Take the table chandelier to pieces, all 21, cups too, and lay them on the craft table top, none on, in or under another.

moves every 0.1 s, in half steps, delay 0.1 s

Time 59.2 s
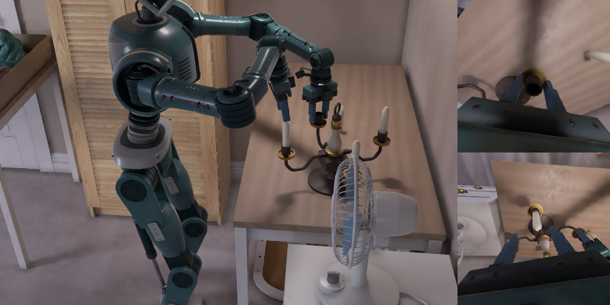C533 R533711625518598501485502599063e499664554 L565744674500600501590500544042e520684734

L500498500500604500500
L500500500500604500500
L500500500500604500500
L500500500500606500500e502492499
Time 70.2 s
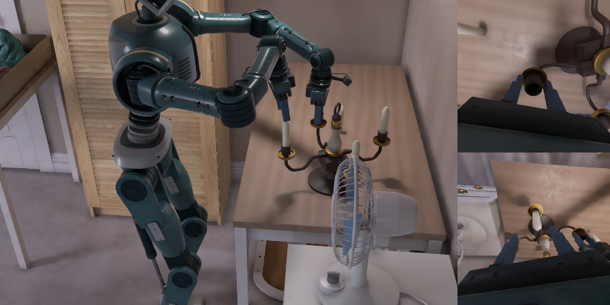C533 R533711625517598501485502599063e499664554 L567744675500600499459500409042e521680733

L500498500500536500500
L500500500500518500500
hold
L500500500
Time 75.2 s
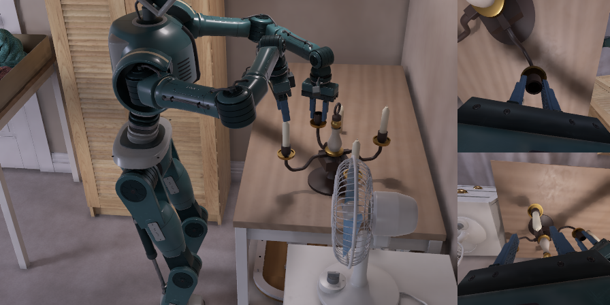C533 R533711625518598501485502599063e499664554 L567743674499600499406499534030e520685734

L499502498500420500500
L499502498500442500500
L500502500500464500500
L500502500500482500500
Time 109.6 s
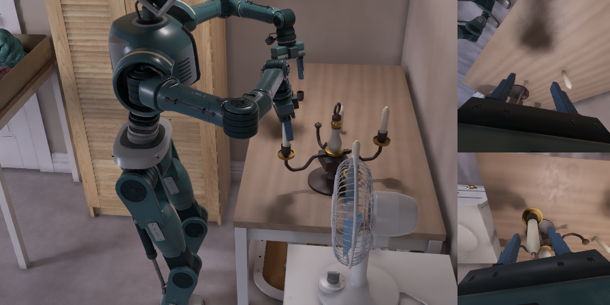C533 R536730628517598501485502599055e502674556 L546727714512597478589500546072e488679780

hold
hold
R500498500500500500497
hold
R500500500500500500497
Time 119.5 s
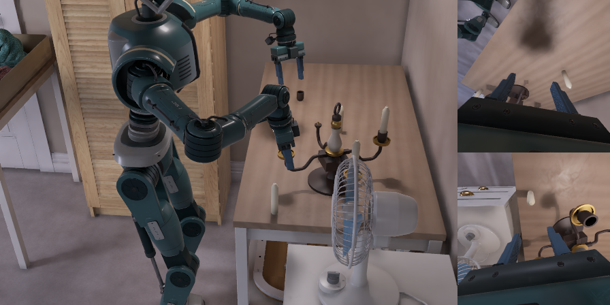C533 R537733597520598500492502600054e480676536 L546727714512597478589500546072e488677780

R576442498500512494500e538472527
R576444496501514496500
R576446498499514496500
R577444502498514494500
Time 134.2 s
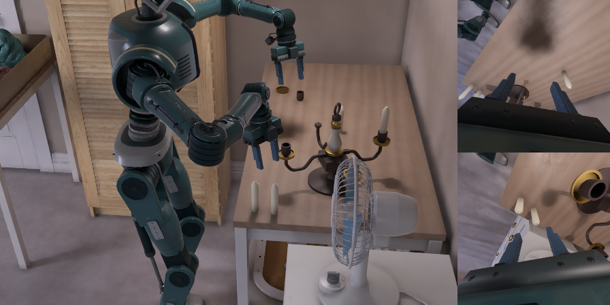C533 R521737600512598486582498557050e482680538 L546727714512597478589500546072e488677780

R515492500505536503500
R513492501504536501500
R512492499502536501500
R512492499502536501500
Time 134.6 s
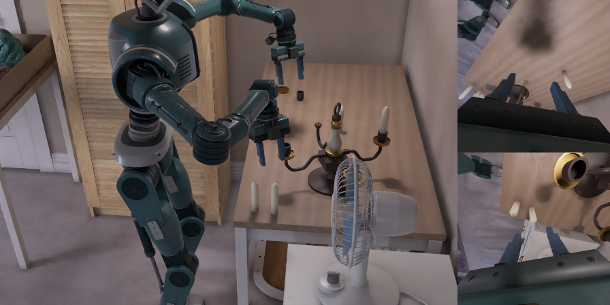C533 R524735600507599486594498533050e485680540 L546727714512597478589500546072e488677780

R515492500502536501500
R515492500505536503500
R515490500505536503500e510492506
R515490500502536501500
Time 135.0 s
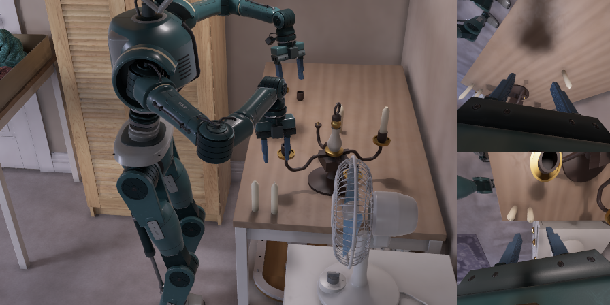C533 R527733600502599488600499506050e487680541 L546727714512597478589500546072e488677780

R513492501502534501500
R508496500502520501500
hold
hold
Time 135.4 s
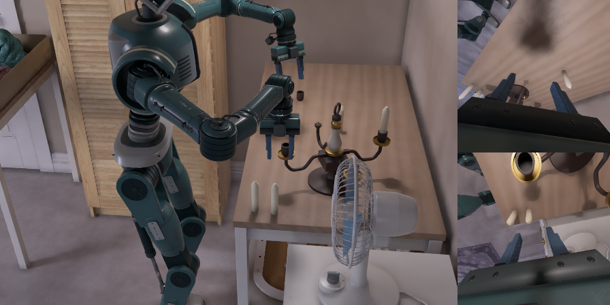C533 R529732600499599489600500490050e488679542 L546727714512597478589500546072e488677780

R500500500500500500500
R500498500500502500500
R506496498500516500500
R512492499502530501500
R516492500504534501500
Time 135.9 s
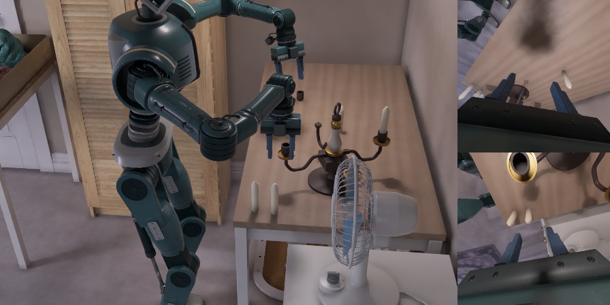C533 R530732600498599489598500482050e488679543 L546727714512597478589500546072e488677780

R517494502504536501500
R517496502502536499500
R518498499500536500500
R518500499499538498500
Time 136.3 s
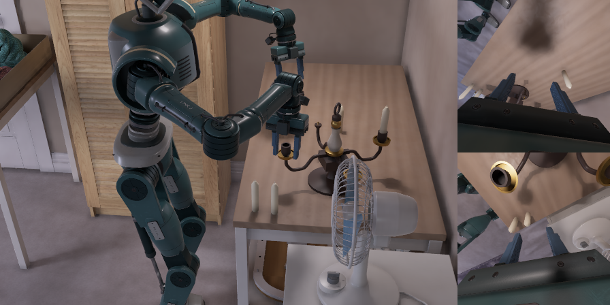C533 R534730600495600493589501454050e490680544 L546727714512597478589500546072e488677780

R518500499501536498500
R518498499501536498500
R518498499501536498500
R518500499499536498500
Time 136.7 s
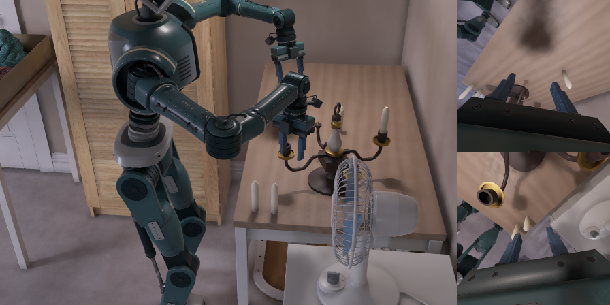C533 R538730599495600495575501434050e491680545 L546727714512597478589500546072e488677780

R518500499499536498500
R520498499501536498500
R520498499501536498500
R518498499499536498500
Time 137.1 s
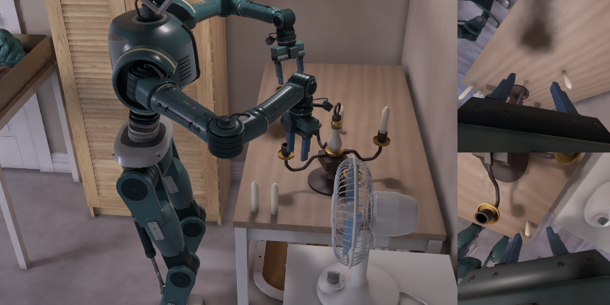C533 R542730599495600497552500415050e493681547 L546727714512597478589500546072e488677780

R521500501499538498500
R521498501501536498500
R520498499501536498500
R520498499499536498500
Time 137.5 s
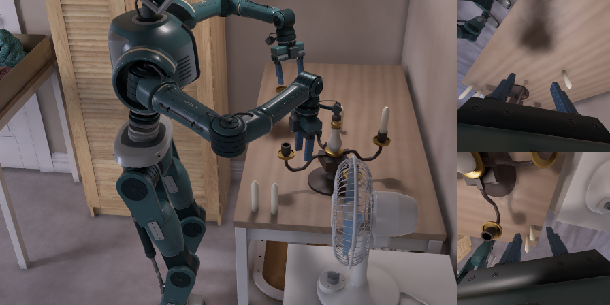C533 R547729599495600499527500404050e494681549 L546727714512597478589500546072e488677780

R520500499499536498500
R520500499501536498500
R518500499501536498500
R518500499501536498500
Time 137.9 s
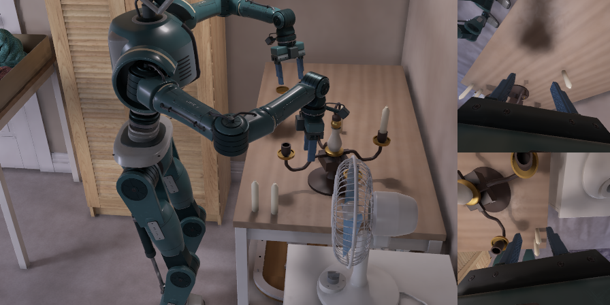C533 R551729599496600500500500400050e496681550 L546727714512597478589500546072e488677780

R518500499499538498500
R518500499499536498500
R518498499499536498500
R519498501501536498500
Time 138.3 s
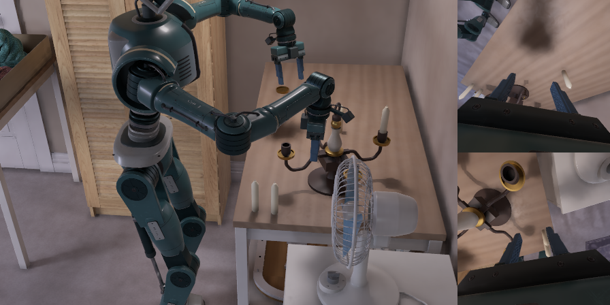C533 R555729598498600501473500404050e497682552 L546727714512597478589500546072e488677780

R521498501501536498500
R520500499499536498500
R518500499499536498500
R518500499499538498500
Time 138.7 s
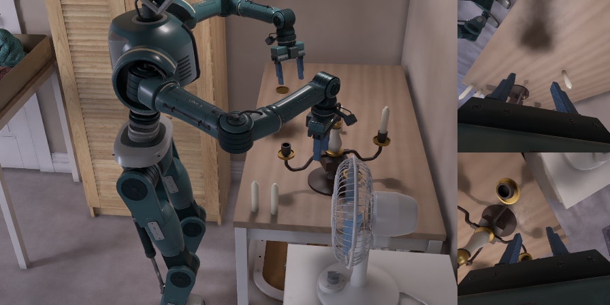C533 R559729598500600502449501414050e499682554 L546727714512597478589500546072e488677780

R518502499499538498500
R516504498499536498500
R516504500500534500500
R516504500500536500500
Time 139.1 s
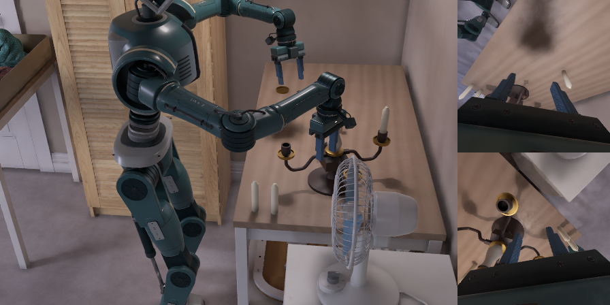C533 R562730598501600501427502431050e500682557 L546727714512597478589500546072e488677780

R516504500500536500500
R516504500500536500500
R515502500500534500500
R508500500500522500500
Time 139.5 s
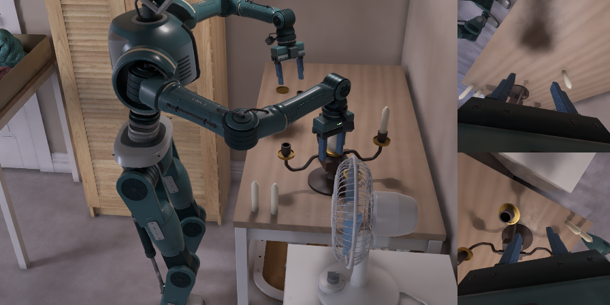C533 R566730598501600501412501453050e502683559 L546727714512597478589500546072e488677780

R502500499
hold
hold
R506502500500514500500
R513504501500528500500
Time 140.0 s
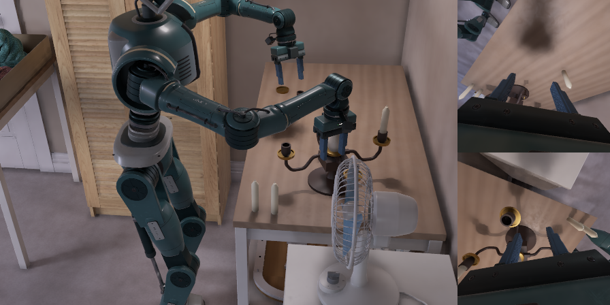C533 R566730598501600501410501457050e502683560 L546727714512597478589500546072e488677780

R516504500500534500500
R516502500500534500500
R515500500499532498500
R515502500499532498500
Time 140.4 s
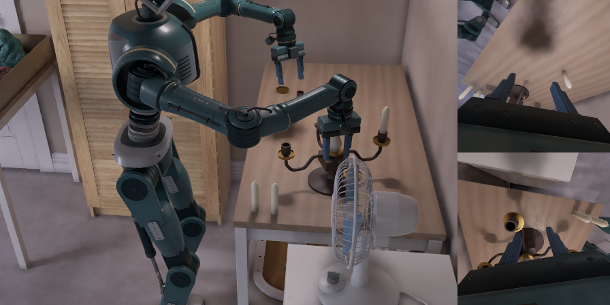C533 R569731598501600501403501477050e504683562 L546727714512597478589500546072e488677780

R514502498500530500500
R514504498500530500500
R512504499500528500500
R510504499500528500500
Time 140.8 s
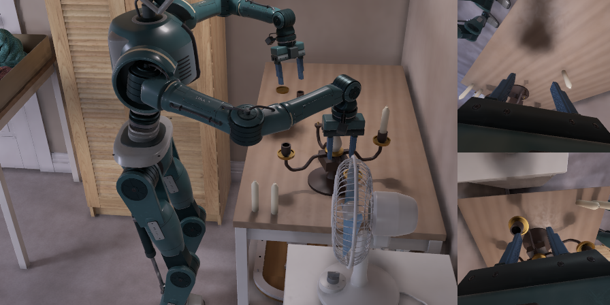C533 R572732597502600500400502503050e505683565 L546727714512597478589500546072e488677780

R510502499500526500500
R512502499500526500500
R512502499500524500500
R512502499500524500500
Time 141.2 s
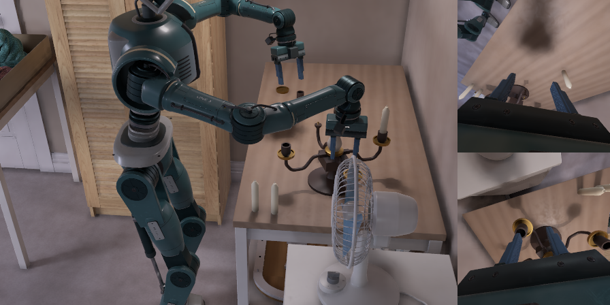C533 R574732597501600500402501520050e506683567 L546727714512597478589500546072e488677780

R511500501499522498500
R511502501499522498500
R508502500500520500500
R508502498500520500500
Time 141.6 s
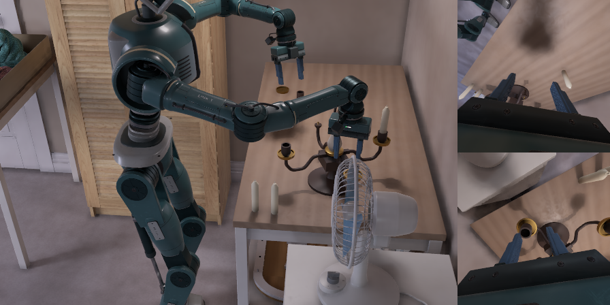C533 R577733597502600500408502538050e508683569 L546727714512597478589500546072e488677780

R508502500500518500500
R508502500500518500500
R508502500500518500500
R508502498500516500500
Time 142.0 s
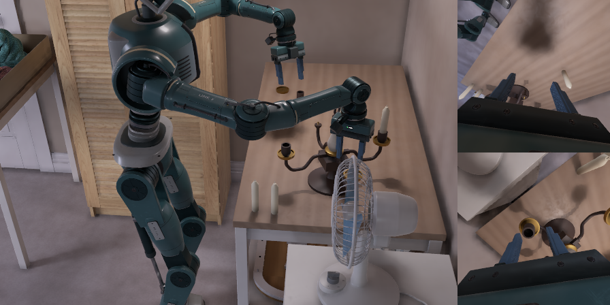C533 R578733597502600500413502549050e508683571 L546727714512597478589500546072e488677780

R506500498500514500500
R506500500500514500500
R506502500500514500500
R506502500500512500500
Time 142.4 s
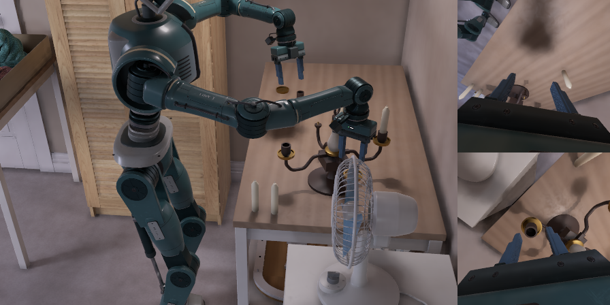C533 R580733597502600499420502560050e509682573 L546727714512597478589500546072e488677780

R504500501500512500500
R504500501500510500500
R504502501500510500500
R504502499500508500500
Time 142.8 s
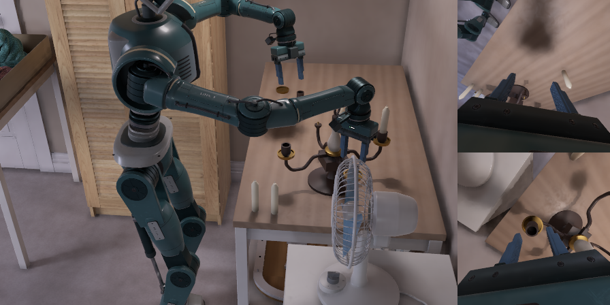C533 R581734597501600499425502566050e510682574 L546727714512597478589500546072e488677780

R504502499500508500500
R504500499500508500500
R502500499500506500500
R502500499500504500500
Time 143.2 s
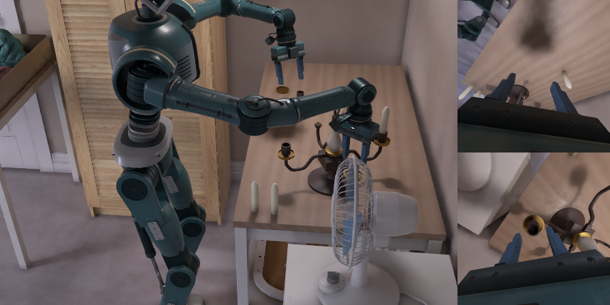C533 R582734597501600499429501571050e510682575 L546727714512597478589500546072e488677780

R502502499500504500500
hold
R500500500500502500500
hold
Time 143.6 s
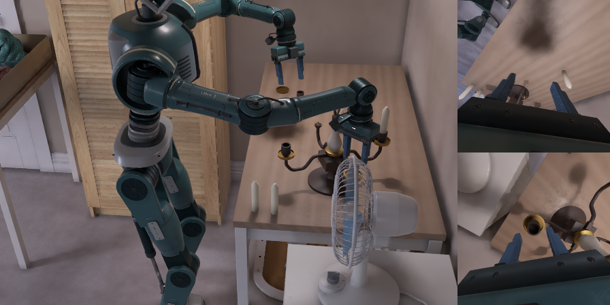C533 R582734597501600499431502572050e510682576 L546727714512597478589500546072e488677780

hold
R500512500
R498526499
R498538499
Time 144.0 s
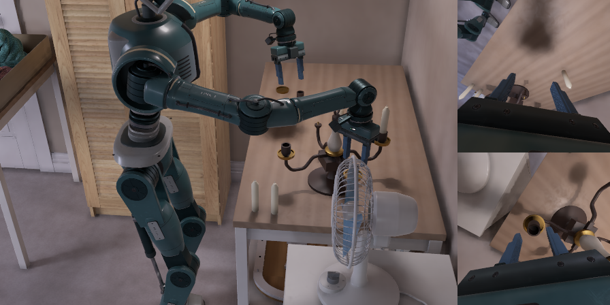C533 R582737597501600499431501573050e510683576 L546727714512597478589500546072e488677780

R499542498
R498536501
R498526501
R500514500
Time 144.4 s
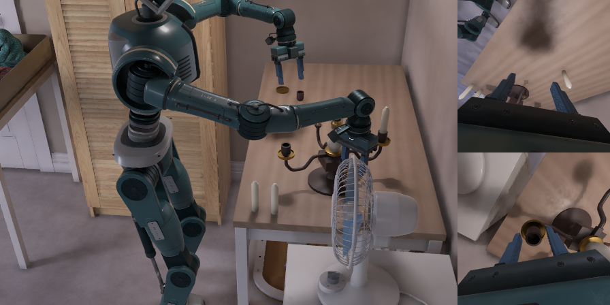C533 R581743597501600499431501573050e510686576 L546727714512597478589500546072e488677780

hold
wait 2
R500500500500500500496
hold
R500500500500500500496
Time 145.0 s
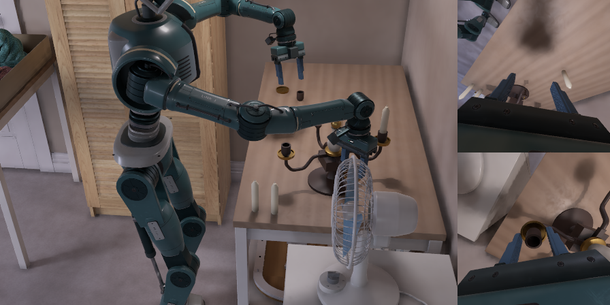C533 R581745597501600499431501573046e510687576 L546727714512597478589500546072e488677780

R500500500500500500496
R500500500500500500496
R500500500500500500496
R500500500500500500496
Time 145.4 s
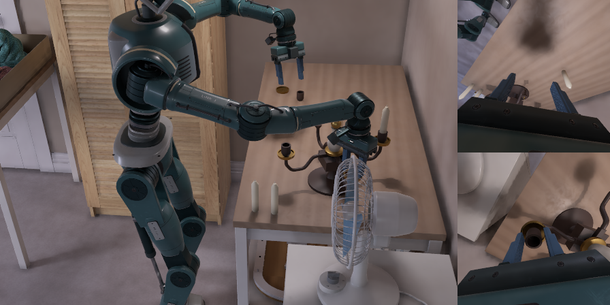C533 R581745597501600499431501573040e510687576 L546727714512597478589500546072e488677780

R500500500500500500496
R500500500500500500496
R500500500500500500496
R500500500500500500496
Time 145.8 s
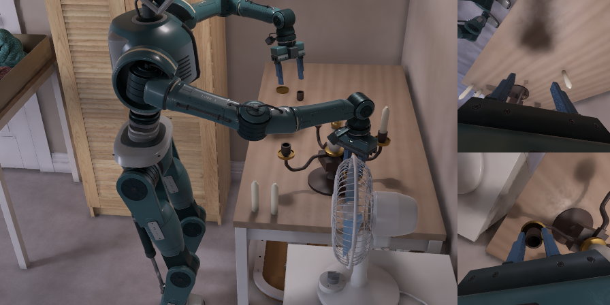C533 R582745597501600499431502573030e510687576 L546727714512597478589500546072e488677780

R498500501500500500496
hold
R500500500
hold
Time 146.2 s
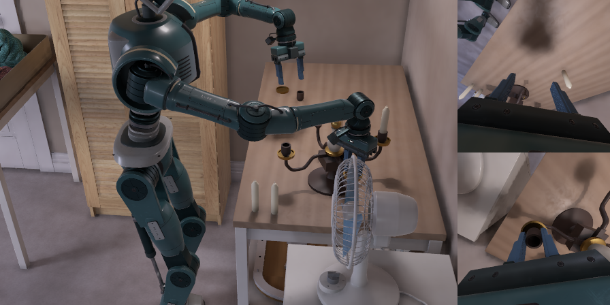C533 R581745597501600499431501573030e510687576 L546727714512597478589500546072e488677780

hold
R500500500499482498506
R500500500499462498500
R500500500498436501500
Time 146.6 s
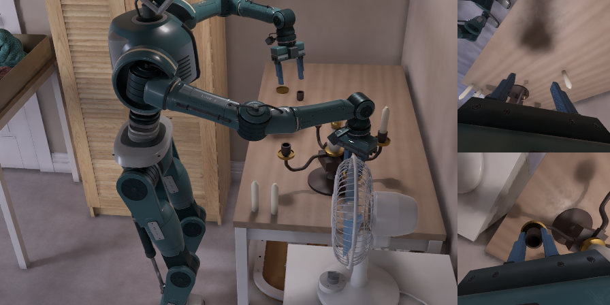C533 R581745597502600500425501567030e510687576 L546727714512597478589500546072e488677780

R500500500498416501500
R500500500500402500500
R500500500500396500500
R498500501500396500500
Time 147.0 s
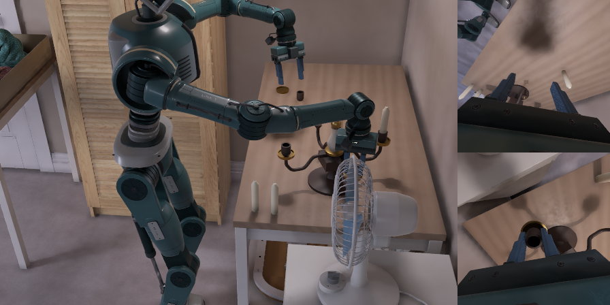C533 R582745597502600500402502519030e510686576 L546727714512597478589500546072e488677780

R498500501500394500500
R498500501498394501500
R498500501498394501500
R498500501499392502500
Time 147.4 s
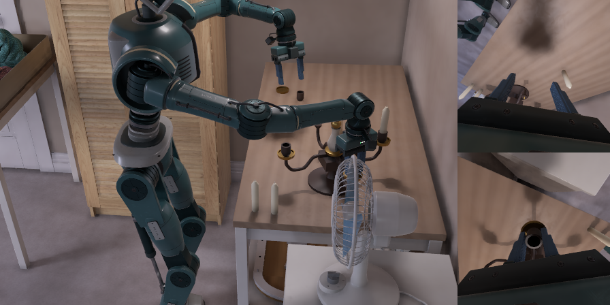C533 R582745597502600502422503438030e510685575 L546727714512597478589500546072e488677780

R498500501499392502500
R498500499499392502500
R498500499498394501500
R498500499498394501500
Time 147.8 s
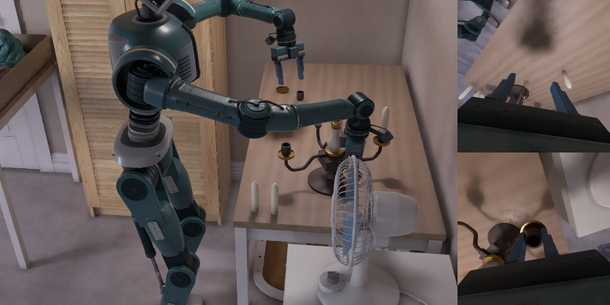C533 R583744597500600503489503401030e510684575 L546727714512597478589500546072e488677780

R498502499496394501500
R499502498496394501500
R499502498498394501500
R499500498498394499500
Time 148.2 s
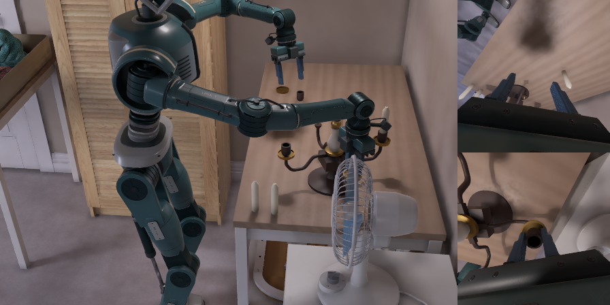C533 R582744597498600502562503422030e510683576 L546727714512597478589500546072e488677780

R499500498498392499500
R501502498498394501500
R501500498498394501500
R501500496500394500500
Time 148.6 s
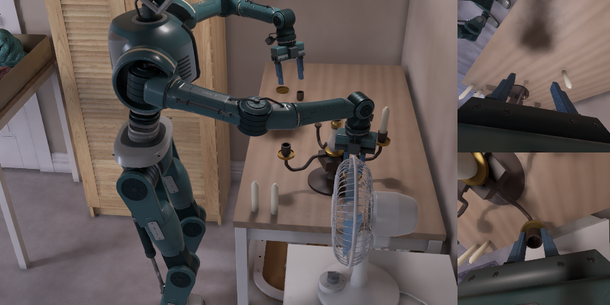C533 R582744598498600500599502489030e510683576 L546727714512597478589500546072e488677780

R501502496500394500500
R501500496500394500500
R501500498498394501500
R501500498498394501500
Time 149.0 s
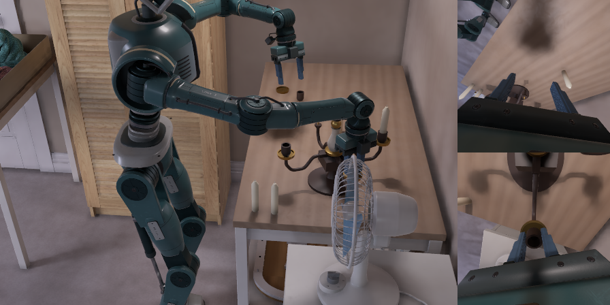C533 R582744598499600499579501562030e510682575 L546727714512597478589500546072e488677780

R501500498498394501500
R501502498498404501500
R501502498498420501500
R501502498498442501500
